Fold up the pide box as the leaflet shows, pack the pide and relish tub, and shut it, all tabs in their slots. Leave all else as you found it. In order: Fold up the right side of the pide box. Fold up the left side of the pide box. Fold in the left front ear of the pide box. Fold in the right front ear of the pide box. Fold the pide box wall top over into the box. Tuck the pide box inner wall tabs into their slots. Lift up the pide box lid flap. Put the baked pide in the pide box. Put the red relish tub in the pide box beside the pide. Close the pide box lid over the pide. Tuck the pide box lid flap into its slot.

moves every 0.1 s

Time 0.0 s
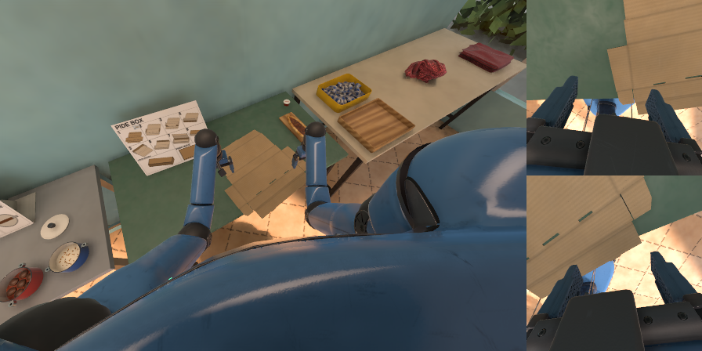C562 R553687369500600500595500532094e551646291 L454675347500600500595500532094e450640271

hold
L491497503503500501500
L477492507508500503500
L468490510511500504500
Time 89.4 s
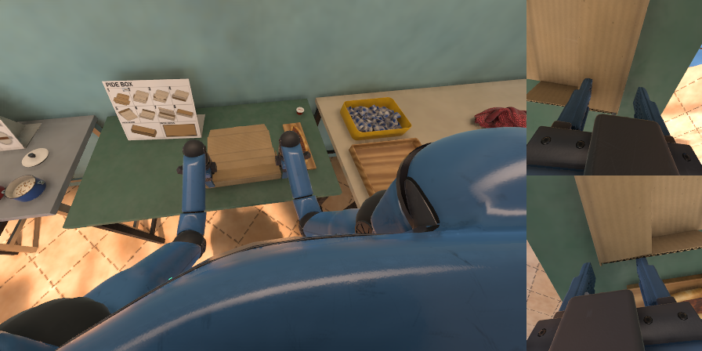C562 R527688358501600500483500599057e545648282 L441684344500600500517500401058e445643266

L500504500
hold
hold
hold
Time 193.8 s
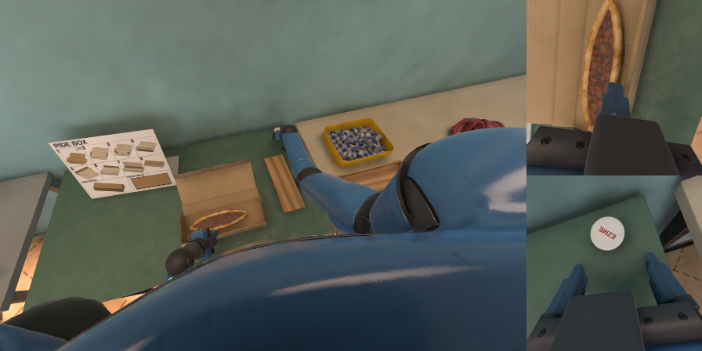C562 R527703428491579560599500514080e542632317 L455689285518583552523548415000e456634176

L529506501506504493500
L527506500506504493500
L524506500505504494500
L521504500505503496500
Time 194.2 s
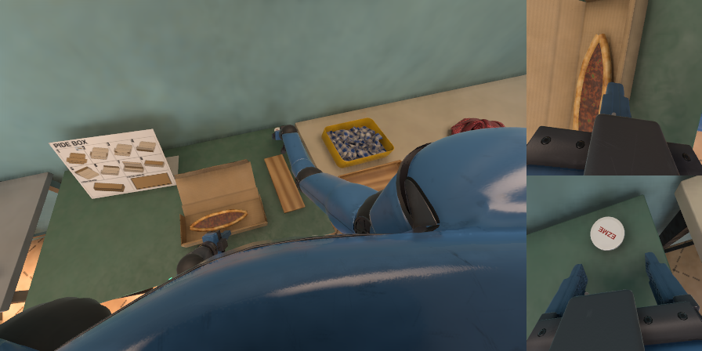C562 R527703428491579560599500514080e542632317 L466691285528577558523553418000e445632173

L518502501504502497500
L510501500502501497500
L503500500
hold
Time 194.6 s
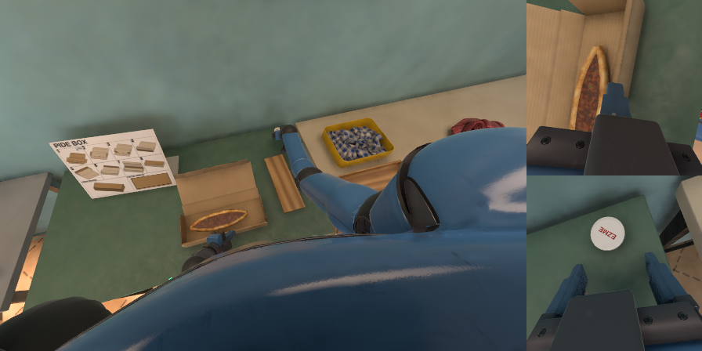C562 R527703428491579560599500514080e543632317 L470692285531574559524555420000e438632173

hold
R500499500 L500499500
Re500505499 Le500504500
Re500510497 L500499500e499507499
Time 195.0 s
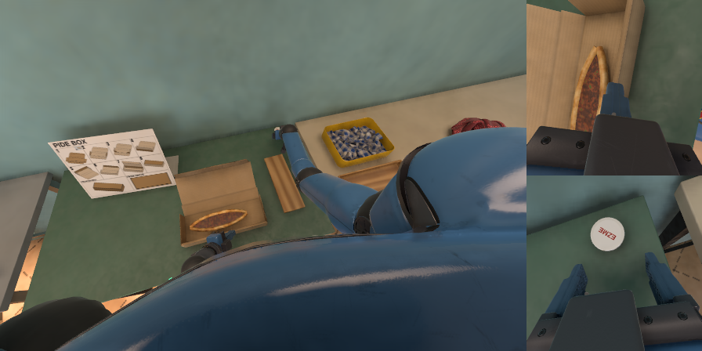C562 R527702428491579560599500514080e542632317 L470691285531574559523555420000e438631173

Re500515496 L500499500e499511499
Re500518496 Le500513498
Re500520495 Le500516498
R500499500e500521496 Le499517498
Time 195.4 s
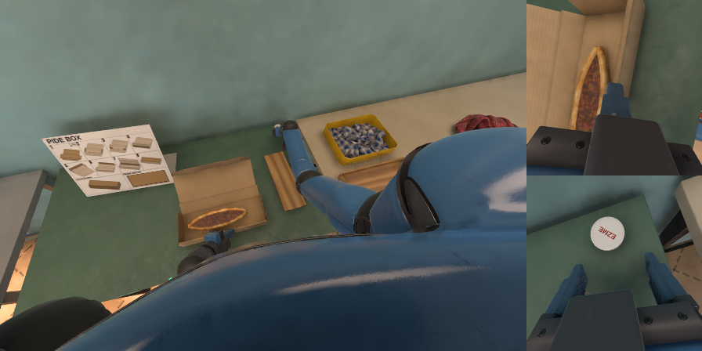C562 R527695428491579560599500514080e543633315 L470684285531574559523555420000e438630172

Re500521497 Le499518499
R500499500e500521498 Le500518499
Re500519498 L500500500e500518500
Re500517499 Le500516500
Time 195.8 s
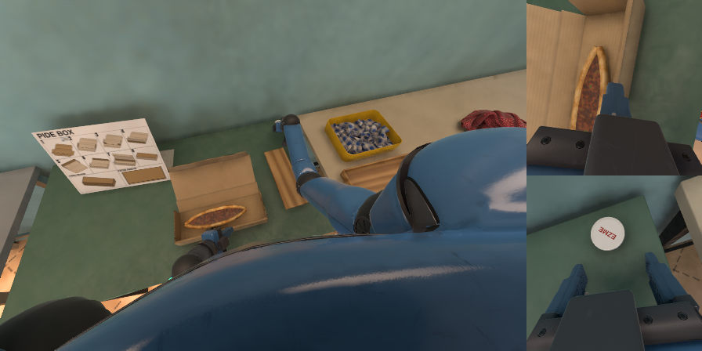C562 R527687428491579560599500514080e543634313 L470675285531574559523555420000e438630172

R500500500e500513500 Le500513500
R500501500e500510500 L500500500e500510500
L500501500
hold
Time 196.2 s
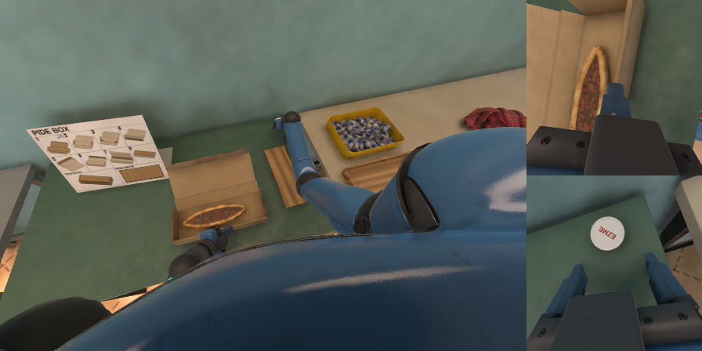C562 R527683428491579560599500514080e543635313 L470672285531574559523555420000e438631172

hold
hold
R500500501
R500502507
R499503514
